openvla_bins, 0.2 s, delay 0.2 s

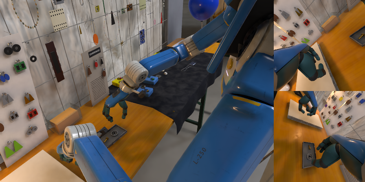R -85 115 861, 8 84 54, -98 17 -12, 38, tips 15 20 124, 21 73 126, 4 73 126. L -221 257 700, 7 84 54, 86 23 -46, 7, tips 17 -31 106, 18 -63 108, 7 -43 74. Base. Camera 659, -7 -84 -54

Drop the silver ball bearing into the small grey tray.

129 126 127 128 128 128 101 128 128 128 128 128 128 128 128 128 128 128 128 128 128 128 19 128 128 128 128 128 128 128 128 128 128 128 128
